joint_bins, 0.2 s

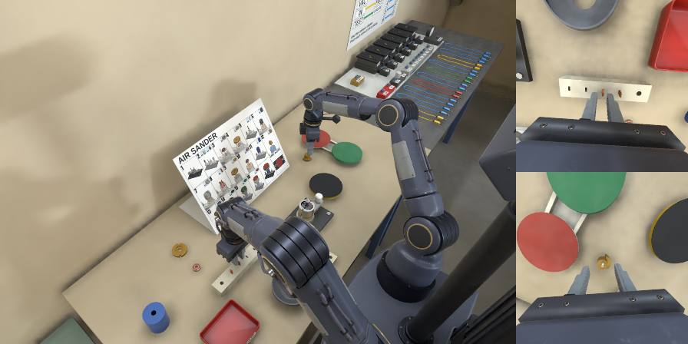R joints 18 44 3 60 -23 72 -50, 579 -404 62, 0 0 -100, -65 76 0, 46. L joints -20 33 -11 99 -17 54 20, 470 147 63, 0 0 -100, 2 100 0, 17. Torso joints 480. Base. Camera 89 508 969, 44 -54 -72, -77 -63 -1

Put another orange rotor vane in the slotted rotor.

128 128 128 128 128 128 128 107 129 131 128 129 128 124 128 40 128 128 128 128
